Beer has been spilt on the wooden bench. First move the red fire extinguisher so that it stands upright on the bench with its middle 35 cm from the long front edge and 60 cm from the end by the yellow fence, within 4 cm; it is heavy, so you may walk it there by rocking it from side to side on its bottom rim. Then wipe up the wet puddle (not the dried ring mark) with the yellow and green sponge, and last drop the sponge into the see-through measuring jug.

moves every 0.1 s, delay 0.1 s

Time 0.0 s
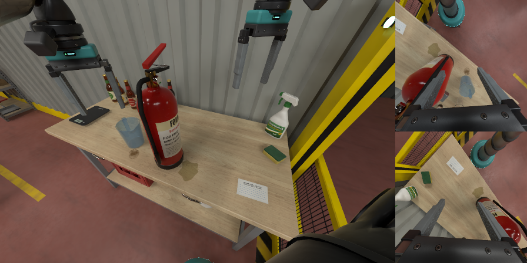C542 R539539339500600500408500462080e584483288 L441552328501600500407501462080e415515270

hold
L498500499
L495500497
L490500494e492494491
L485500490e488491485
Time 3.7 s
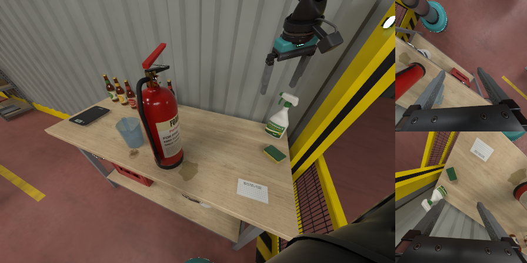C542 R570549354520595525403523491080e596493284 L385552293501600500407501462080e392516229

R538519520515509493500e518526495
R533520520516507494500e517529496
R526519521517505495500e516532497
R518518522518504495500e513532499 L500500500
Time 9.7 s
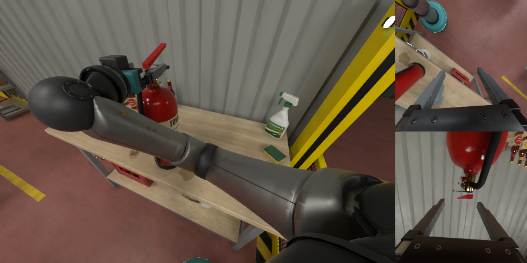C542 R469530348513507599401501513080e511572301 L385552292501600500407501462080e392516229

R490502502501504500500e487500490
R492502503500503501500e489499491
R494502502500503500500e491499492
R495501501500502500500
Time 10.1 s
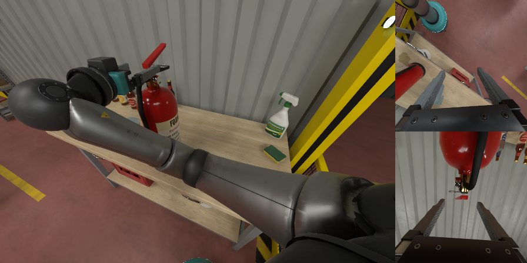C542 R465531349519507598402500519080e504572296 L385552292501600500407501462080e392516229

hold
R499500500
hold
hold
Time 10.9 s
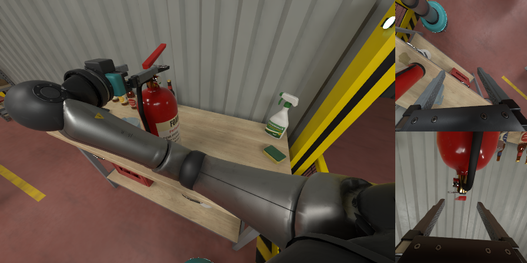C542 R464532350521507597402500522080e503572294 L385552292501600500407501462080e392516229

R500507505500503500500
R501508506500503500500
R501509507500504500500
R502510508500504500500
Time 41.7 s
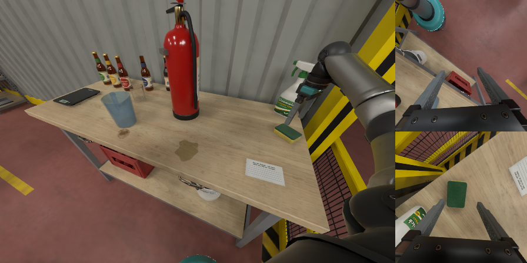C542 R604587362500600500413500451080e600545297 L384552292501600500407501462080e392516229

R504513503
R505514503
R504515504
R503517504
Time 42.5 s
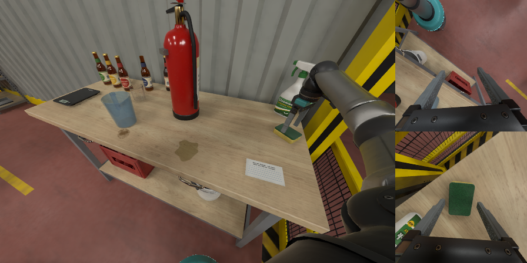C542 R606600364500600500413500451080e597549297 L384552292501600500407501462080e392517229

R500515500
R500513500
R500510500
R500507500
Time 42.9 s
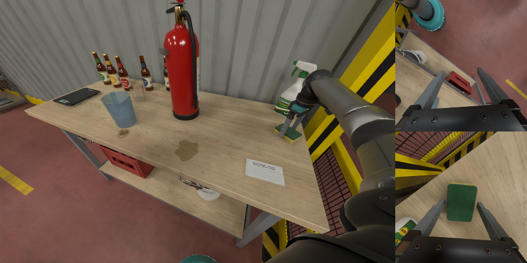C542 R606606364500600500413500451080e597551297 L384552292501600500407501462080e392517229

R500505500
hold
hold
R500500500500501500496
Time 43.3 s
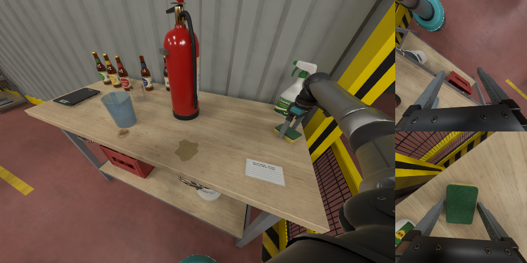C542 R606607364500600500413500451080e597552297 L384552292501600500407501462080e392517229

hold
R500500500500500500496
hold
R500500500500500500496
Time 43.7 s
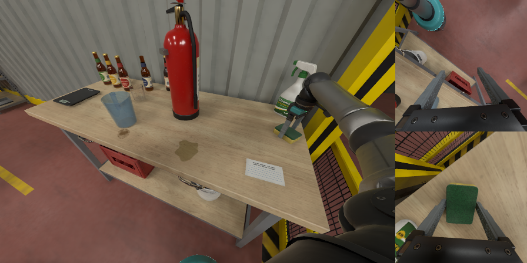C542 R606607364500600500413500451072e597552297 L384552292501600500407501462080e392517229

hold
R500500500500500500496
hold
R500500500500500500496
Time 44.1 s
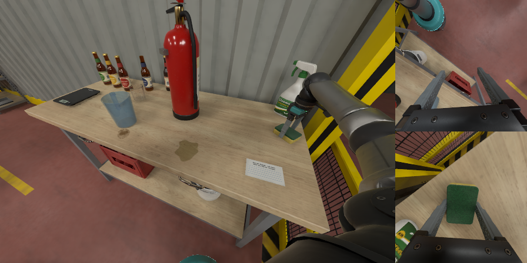C542 R606607364500600500413500451064e597552297 L384552292501600500407501462080e392517229

hold
R500500500500500500496
hold
R500500500500500500496
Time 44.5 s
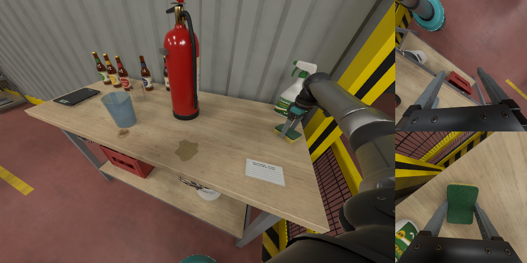C542 R606607364500600500413500451058e597552297 L384552292501600500407501462080e392517229

hold
R500500500500500500496
hold
R500500500500500500496
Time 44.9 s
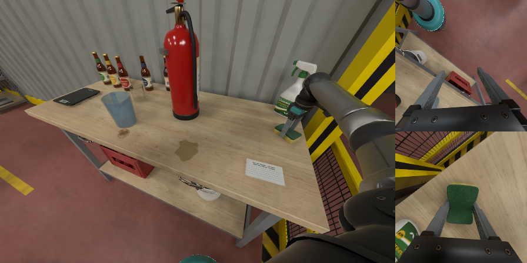C542 R606607364500600500413500451052e597552297 L384552292501600500407501462080e392517229

hold
R500500500500500500496
hold
R500500500500500500496
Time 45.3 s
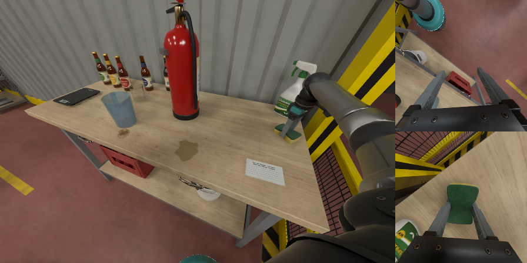C542 R606607364500600500413500451046e597552297 L384552292501600500407501462080e392517229

hold
R500500500500500500496
hold
R500501500500500500496
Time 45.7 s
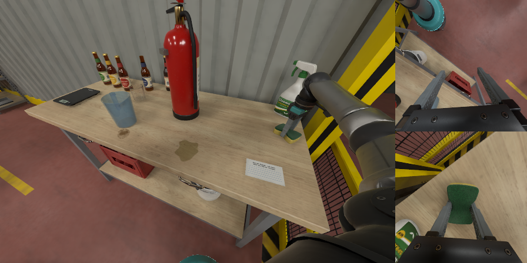C542 R606607364500600500413500451042e597552297 L384552292501600500407501462080e392517229

hold
R500500500500500500496
hold
R500500500500500500496
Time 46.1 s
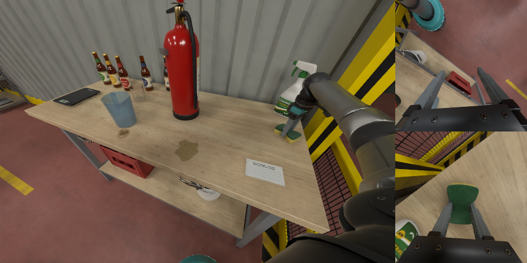C542 R606607364500600500413500451038e597552297 L384552292501600500407501462080e392517229

hold
R500501500500500500496
hold
R500500500500500500496
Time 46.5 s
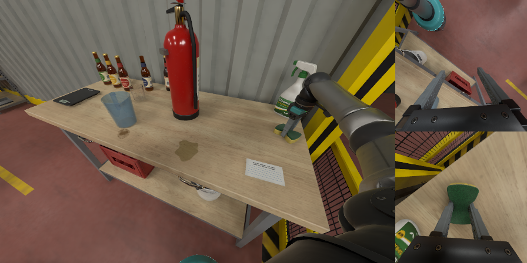C542 R606607364500600500413500451034e597552297 L384552292501600500407501462080e392517229

hold
R500500501500500500496
hold
R500501500500500500496
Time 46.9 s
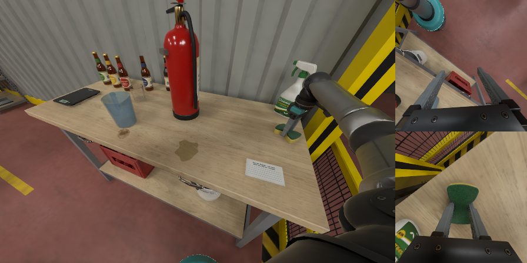C542 R606607365500600500413500451031e597552297 L384552292501600500407501462080e392517229

hold
R500500500500500500496
hold
R500501500500500500496
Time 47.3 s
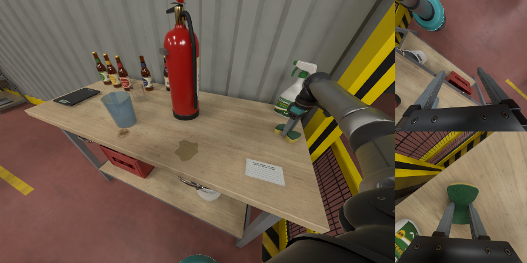C542 R606607364500600500413500451029e597552297 L384552292501600500407501462080e392517229

R500500500500500500515
R500499500500500500511
R500497500
R498492499500499500497
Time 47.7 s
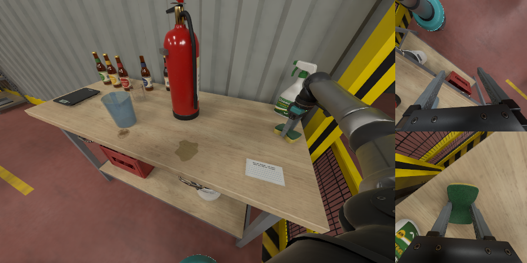C542 R606607364500600500413500451041e597552297 L384552292501600500407501462080e392517229

R497488498
R496485498500499500500
R494482498500498500500
R491480497500498500500
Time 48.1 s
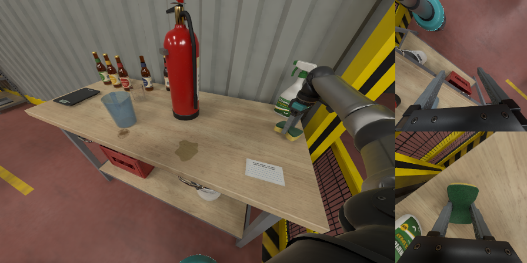C542 R604601364500600500413500450039e598550296 L384552292501600500407501462080e392517229

R489480496500498500500
R486482495500497500500
R483484495500496500500
R479486493499495500500
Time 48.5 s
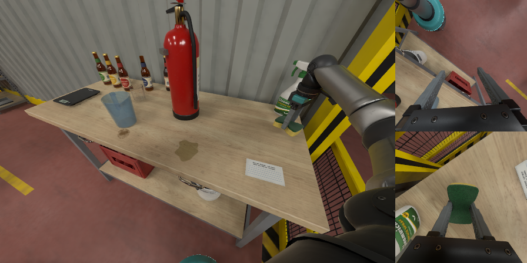C542 R599593362500600501416501446039e600548295 L384552292501600500407501462080e392517229

R475488492499495500500e503495498
R471491490500495500500e506491496
R467495489500494501500
R462498488500493501500
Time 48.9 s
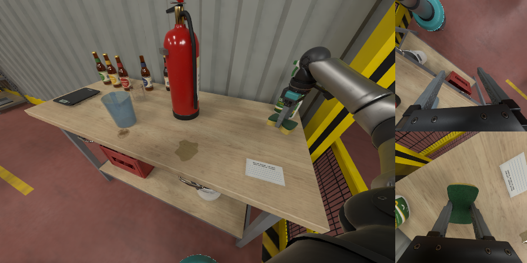C542 R588588358501600500420501440039e602546294 L384552292501600500407501462080e392516229

R459500487500493501500e500498501
R456502485499492501500
R454503484500492501500e495504505
R452504483500492500500e492506508
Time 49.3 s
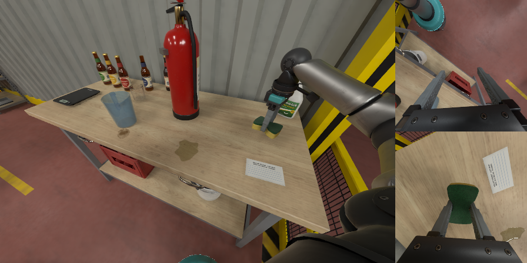C542 R569588352500600500427500431039e601546294 L384552292501600500407501462080e392516229

R451503481500491500500e489506511
R450500481499491501500e487502514
R450498480499492501500e484499517
R450497480500492501500e483496518
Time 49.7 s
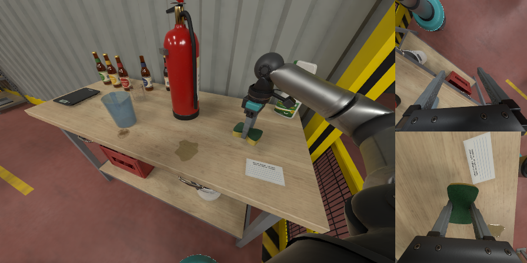C542 R548589344500600500437500422039e597548299 L384552292501600500407501462080e392516229

R450497480500492501500e479495520
R453496481500493500500e476495521
R455497482500493500500e474492521
R458499484499493501500e474492519
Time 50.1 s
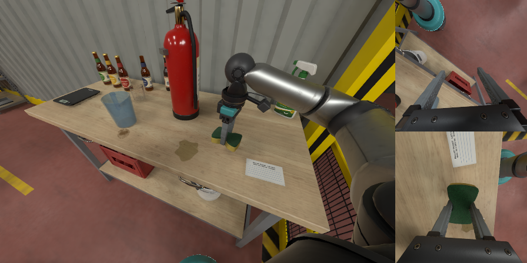C542 R524587334501600501447501415039e585545309 L384552292501600500407501462080e392516229

R460500485499494501500e473495517
R463503487500495501500e473495515
R466506490500495500500e475497513
R470510492500495500500
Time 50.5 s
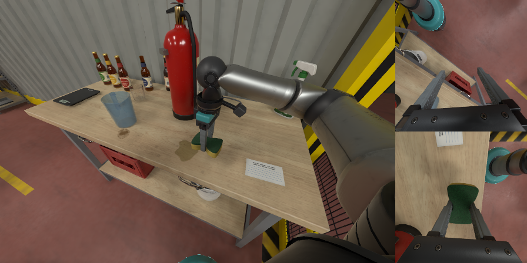C542 R508589328500600500455500411039e573543316 L384552292501600500407501462080e392516229

R472512494500496501500
R475515495500497501500
R479517497500498500500
R482519498500498500500
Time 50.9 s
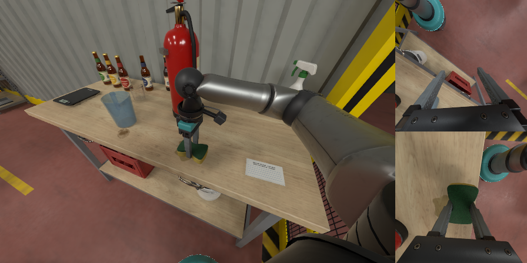C542 R497595326500600500459500409039e563547319 L384552292501600500407501462080e392516229

R485520500500498500500
R488520501
R490519502500499501500
R492516502
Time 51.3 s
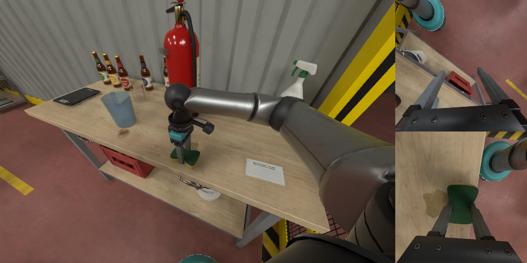C542 R491604326500600500461500408039e559551319 L384552292501600500407501462080e392516229

R494512502500499500500
R496508501
R497505501
R498503501501500501496
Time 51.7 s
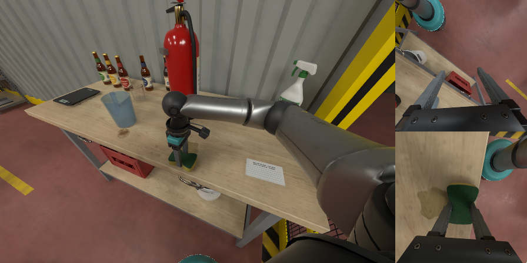C542 R489607327500600500462500408039e557552319 L384552292501600500407501462080e392516229

R499502500501500501509
R499502500500500500500
hold
hold
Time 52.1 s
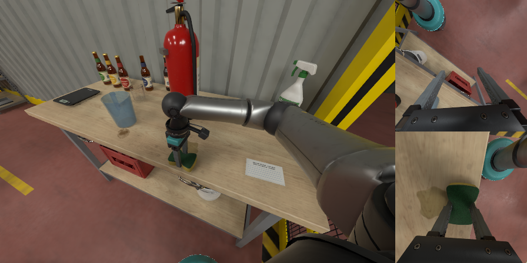C542 R489607327500600500462500408040e556553319 L384552292501600500407501462080e392516229

hold
R501501502
R501501504
R502501506
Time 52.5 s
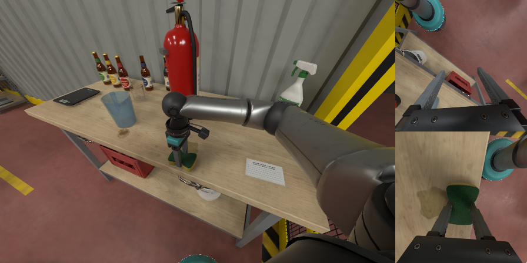C542 R489607327500600500462500408040e556553319 L384552292501600500407501462080e392516229

R503501508 L500500501
R504501509
R505501509
R505501510
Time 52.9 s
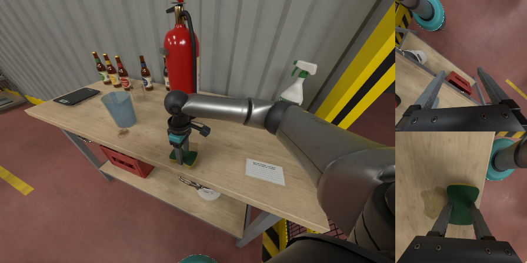C542 R490607330500600500462500407040e557552319 L384552292501600500407501462080e392516229

R505501510
R505501510
R505502511
R505501511
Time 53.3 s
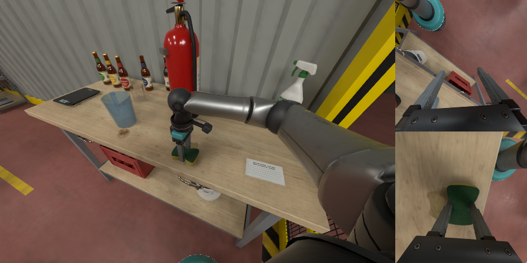C542 R492608334500600500462500407040e558552319 L384552293501600500407501462080e392516229

R505501511
R505501510
R505501510
R505501510
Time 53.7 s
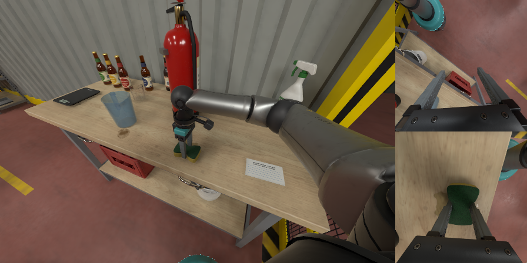C542 R494607338500600500462500408040e559551319 L384552292501600500407501462080e392516229

R505501510
R504501510
R505501510
R505501509
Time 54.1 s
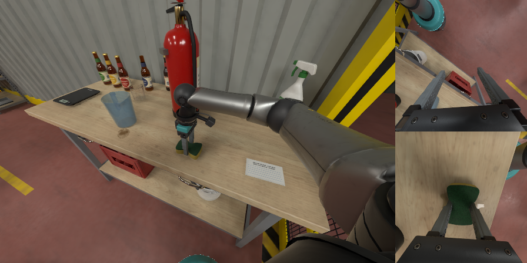C542 R495607341500600500462500408040e559551319 L384552292501600500407501462080e392516229

R505501509
R505501510
R504501510
R504501510
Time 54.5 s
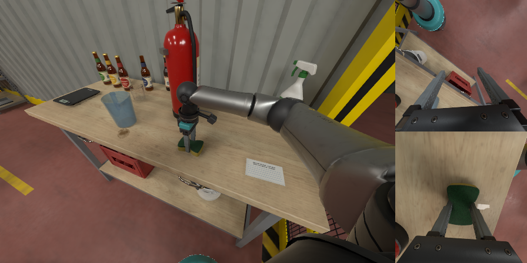C542 R497607345500600500462500408040e559551319 L384552292501600500407501462080e392516229

R504501510
R505501510
R505501509
R505501510
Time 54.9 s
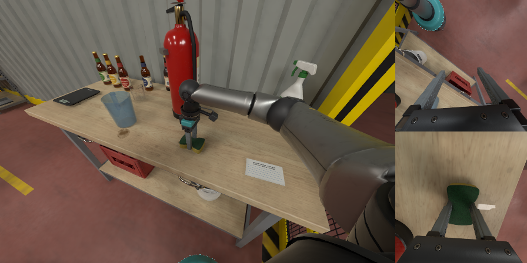C542 R498607349500600500462500407040e559550319 L384552292501600500407501462080e392516229

R505501510
R505502510
R505502510
R505501510
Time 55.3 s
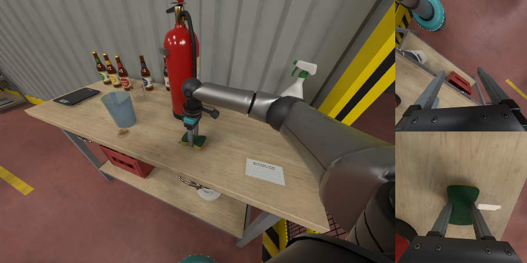C542 R500608353500600500462500408040e559550320 L384552293501600500407501462080e392516229

R504501510
R504502509
R504501507
R504501506
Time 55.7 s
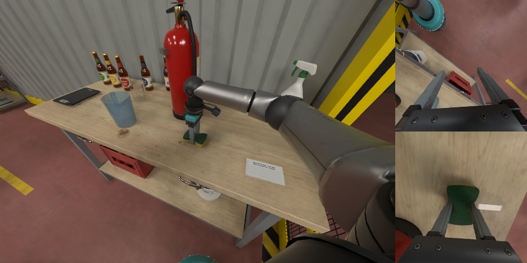C542 R501607355500600500462500408040e559549320 L384552292501600500407501462080e392516229

R503501505
R502501503
R501501502
hold
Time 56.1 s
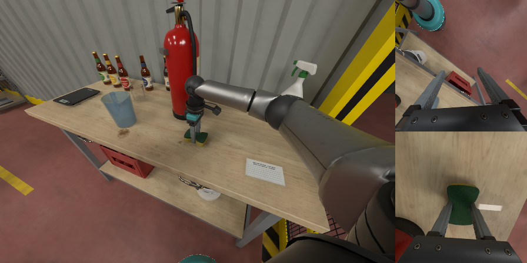C542 R501607357500600500462500408040e559549320 L384552292501600500407501462080e392516229

hold
R499501501
R498502502
R495502502
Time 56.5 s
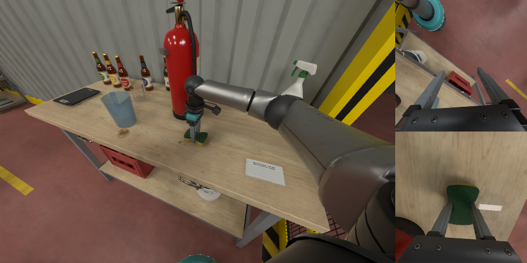C542 R501607357500600500462500408040e558549320 L384552292501600500407501462080e392516229

R493502502
R492502502
R491502502
R490502500
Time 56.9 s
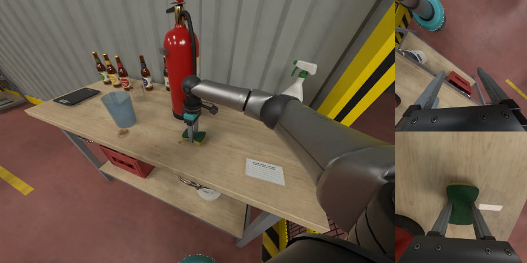C542 R498608358500600500462500408040e554549320 L384552292501600500407501462080e392516229

R490502498e494498501
R490502496
R490501495
R492501494
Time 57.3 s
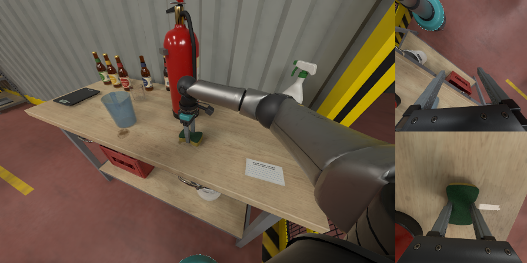C542 R495608357500600500462501408040e552549321 L384552292501600500407501462080e392516229

R493501492
R494502491
R494501491
R495501491
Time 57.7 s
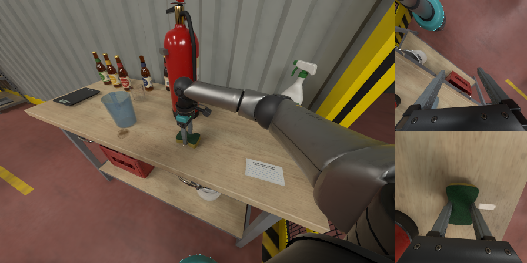C542 R492608354500600501462501408040e552549321 L384552292501600500407501462080e392516229

R496501490
R497501490
R497501490
R496501490
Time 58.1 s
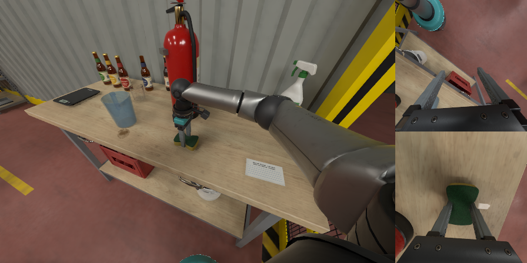C542 R491608351500600501462501408040e552550320 L384552292501600500407501462080e392516229

R497501490
R497501490
R497502491
R497502490
